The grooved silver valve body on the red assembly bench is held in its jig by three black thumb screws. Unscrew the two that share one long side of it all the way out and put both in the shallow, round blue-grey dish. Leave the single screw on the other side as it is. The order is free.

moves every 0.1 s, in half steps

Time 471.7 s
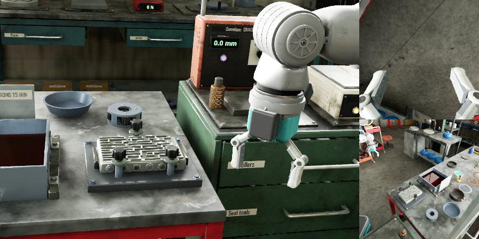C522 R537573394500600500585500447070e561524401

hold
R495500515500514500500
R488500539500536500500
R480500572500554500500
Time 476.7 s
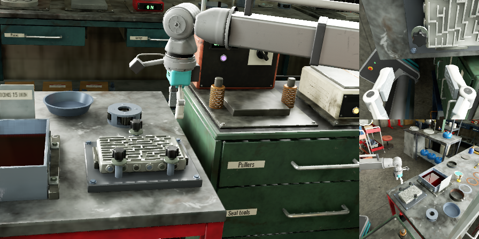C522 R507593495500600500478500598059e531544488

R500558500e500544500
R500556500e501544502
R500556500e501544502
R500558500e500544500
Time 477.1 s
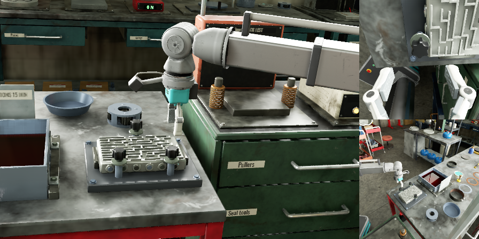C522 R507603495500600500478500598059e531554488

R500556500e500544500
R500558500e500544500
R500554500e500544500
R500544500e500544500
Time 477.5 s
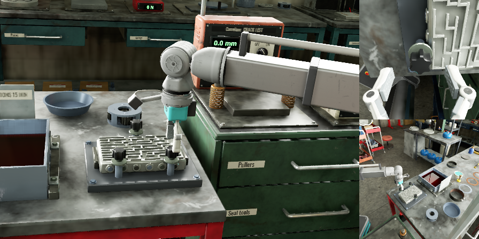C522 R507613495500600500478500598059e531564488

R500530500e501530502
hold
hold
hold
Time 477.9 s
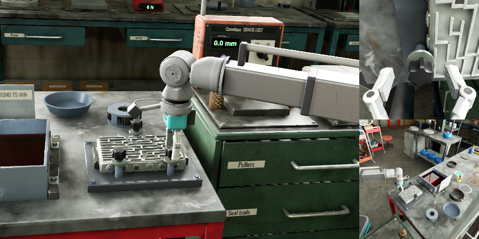C522 R507617495500600500478500598059e531568488

hold
R500500500500500500482
R499500503500500500462
hold
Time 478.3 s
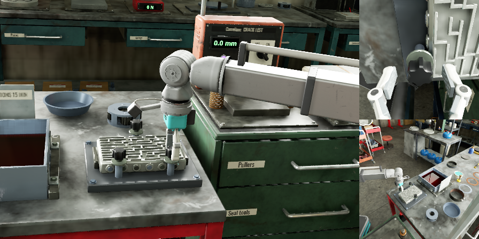C522 R507617495500600500478500598050e531568488

hold
hold
hold
hold
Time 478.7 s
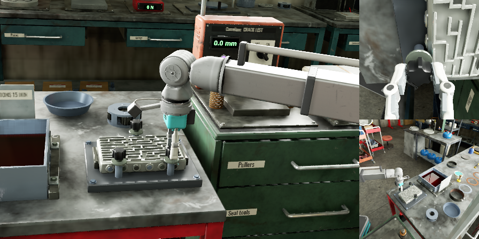C522 R507616495500600500478500598028e531568488

hold
hold
R499500498498494501490
R499500498500462500500
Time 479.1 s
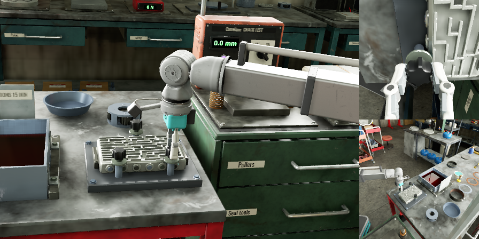C522 R507616495500600500474500597028e531568488

R499500498500424500500
R499500498500406500500
R499500498500402500500
R500502500500402500506
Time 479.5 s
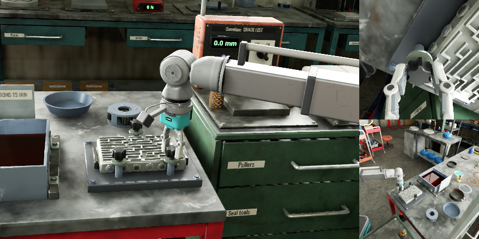C522 R507616495500600500419500559028e531568488

R500502500500404500500
R500502500500404500500
R499500498500404500500
R499500498500404500500
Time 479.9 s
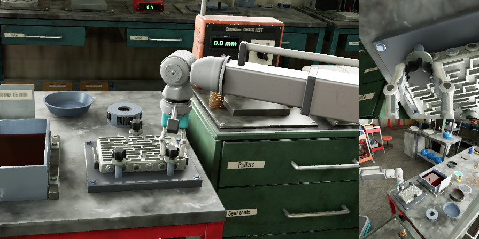C522 R507617495500600500400500491028e531568488

R499500498500404500500
R499500498500404500500
R499500498500404500500
R499500498500404500500
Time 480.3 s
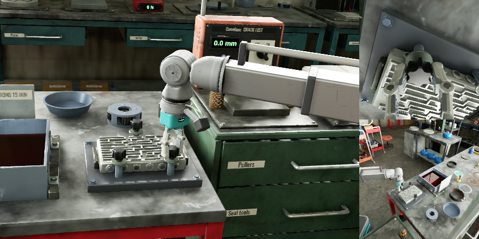C522 R507616495500600499430500428028e531568488

R497500499500404500500
R497502499500404500500
R499502498500404500500
R499502498500402500500
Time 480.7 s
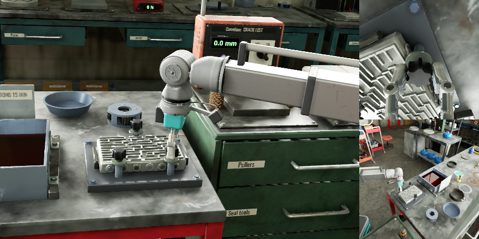C522 R507617495500600500494500400029e530568488

R497500499500404500500
R497500499500404500500
R499500498500404500500
R499500498501402502500
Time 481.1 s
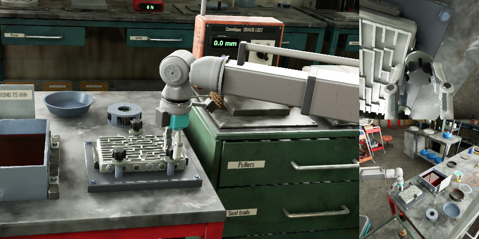C522 R507617495500600500561500421028e530568488

R499500498500402500500
R499500498500404500500
R499500498500404500500
R499500498500404500500
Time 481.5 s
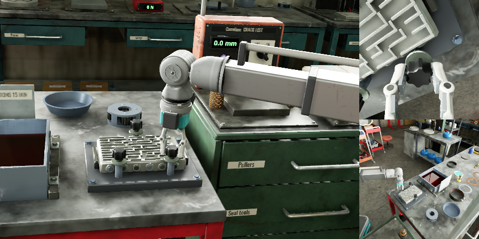C522 R507616495500600500598500480028e530568488

R499500498500404500500
R499502498500404500500
R499502498500404500500
R499500498500404500500
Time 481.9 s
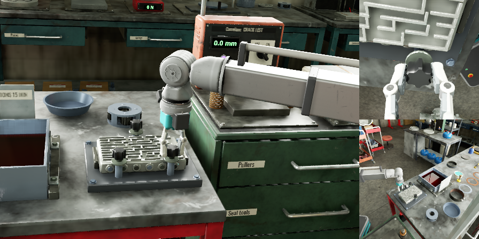C522 R507617495500600500587500549029e530568488

R499500498500404500500
R499500498500406500514
R499500498500434500509
hold
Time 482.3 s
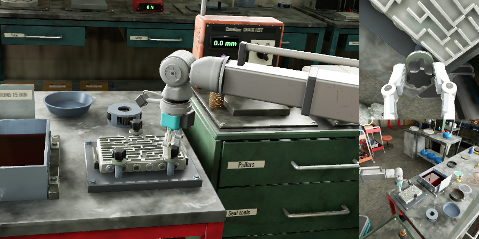C522 R507617495500600500549500587035e531568488

R500500500500494500500
R501500502500502500500
R500500500500532500500
R500500500500572500500
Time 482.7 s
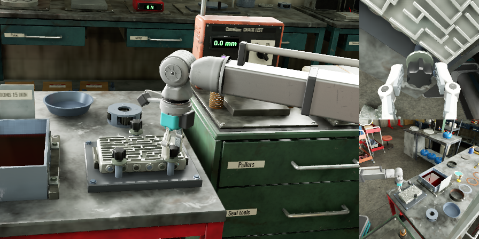C522 R507617495500600500563500578038e531568488

R500500500500592500500
R500500500500596500500
R500500500500596500500
R500500500500596500500
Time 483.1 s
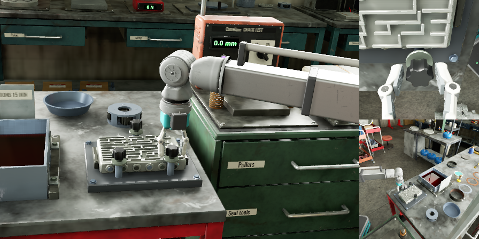C522 R507617495500600500598500517038e531568488

R500500500498592501485
R500500500498560501500
R500500500500524500500
hold
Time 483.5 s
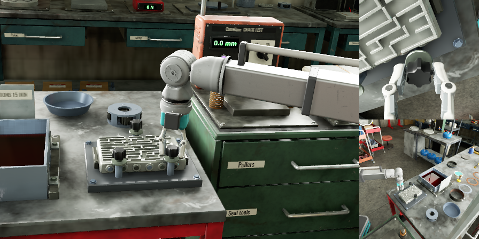C522 R507617495500600500598500481031e531568488

hold
hold
R500500500500494500490
R500500500500462500500
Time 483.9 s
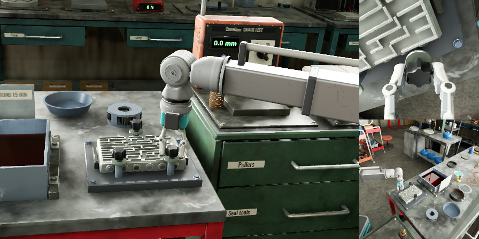C522 R507617495500600500599500486030e531568488

R500500500500426500500
R498500501500408500500
R498500501500402500500
R498502501500400500500
